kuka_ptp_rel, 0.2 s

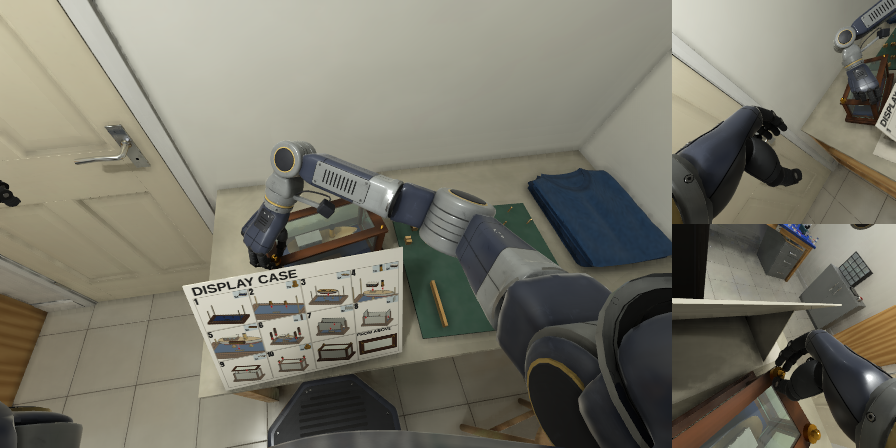R joints 2 59 -70 58 90 -83 -84, 424 84 982, 0 1 -100, -67 74 0, 15, tips 15 32 124, 24 62 125, 7 61 126, -10 40 66, -22 39 60. L joints 95 67 -45 102 99 -94 -28, 378 414 1258, 18 -11 -98, -85 49 -21, 66, tips 15 -6 125, 21 -87 125, 4 -87 125, -12 -88 122, -27 -89 109. Torso joints 729. Base. Head -9 56. Camera 104 -6 1577, 54 -8 -83, -15 -99 0

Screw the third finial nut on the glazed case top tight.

R: PTP_REL {A1 4.99, A2 -2.85, A3 -1.84, A4 6.97, A5 -3.73, A6 7.15, A7 12.81}
R: GRIP(2.4)
R: SET_thumb({thumb_x 0.2, thumb_y 4.7, thumb_z -1.4})
R: SET_index({index_x -1.1, index_y -0.9, index_z -0.5})
R: SET_middle({middle_x -1.0, middle_y -0.7, middle_z -0.9})
R: SET_ring({ring_x 0.0, ring_y 0.0, ring_z -1.5})
R: SET_little({little_x 0.7, little_y 0.2, little_z -1.0})
L: PTP_REL {A1 -0.07, A2 0.07, A3 -0.01, A4 0.02, A5 -0.01, A6 0.03, A7 0.10}
